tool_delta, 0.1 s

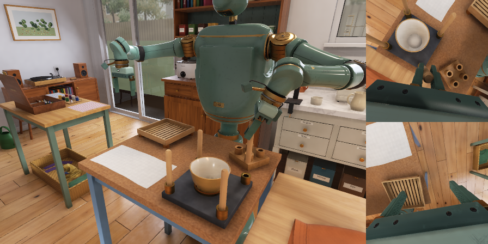R -293 246 1058, 0 100 0, -81 0 59, 110. L 207 286 629, -39 91 12, 29 -1 96, 17. Base. Camera 1334, 0 36 93, 100 1 0

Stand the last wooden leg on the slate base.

R500500500 L494489514501500498483 B500500500
